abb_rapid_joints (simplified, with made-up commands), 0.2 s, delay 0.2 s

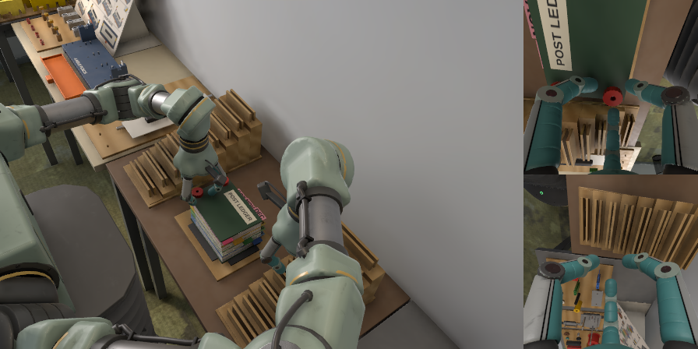R joints 133 50 -121 109 148 -103 107, 438 -281 235, 0 0 -100, 92 -40 0, 35, tips 0 -25 146, 22 13 146, -22 13 147. L joints 73 18 -63 111 147 -155 -172, 432 51 106, 0 -1 -100, -82 -57 0, 45, tips 0 30 146, 26 -13 145, -30 -12 146. Torso joints 281. Base. Camera 136 -542 870, 43 53 -73, 81 -58 5
T_ROB_R: MoveAbsJ [133.1,50.0,-120.9,109.4,148.4,-103.1,106.6], v10, fine, tool0;
T_ROB_R: g_MoveTo 35.2;
T_ROB_R: Set_thumb [0.0,-25.2,146.1];
T_ROB_R: Set_index [22.2,12.9,146.4];
T_ROB_R: Set_middle [-22.2,13.2,146.6];
T_ROB_L: MoveAbsJ [73.0,17.9,-62.6,110.9,147.3,-154.9,-172.4], v10, fine, tool0;
T_ROB_L: g_MoveTo 44.8;
T_ROB_L: Set_thumb [0.0,29.7,145.7];
T_ROB_L: Set_index [26.0,-12.7,145.4];
T_ROB_L: Set_middle [-30.2,-12.4,146.0];
Set_torso [281.4];
Set_base [0.0,0.0,0.0];

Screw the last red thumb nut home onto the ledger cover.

T_ROB_R: MoveAbsJ [133.1,50.1,-120.9,109.4,148.3,-103.2,106.5], v10, fine, tool0;
T_ROB_R: g_MoveTo 35.3;
T_ROB_R: Set_thumb [0.0,-24.7,146.2];
T_ROB_R: Set_index [21.8,13.2,146.5];
T_ROB_R: Set_middle [-21.6,12.8,146.5];
T_ROB_L: MoveAbsJ [73.1,17.8,-62.8,111.0,147.3,-154.9,-172.3], v10, fine, tool0;
T_ROB_L: g_MoveTo 10.9;
T_ROB_L: Set_thumb [0.0,15.2,141.4];
T_ROB_L: Set_index [6.7,-4.0,138.6];
T_ROB_L: Set_middle [-8.2,-5.1,138.8];
Set_base [0.0,-0.1,0.0];
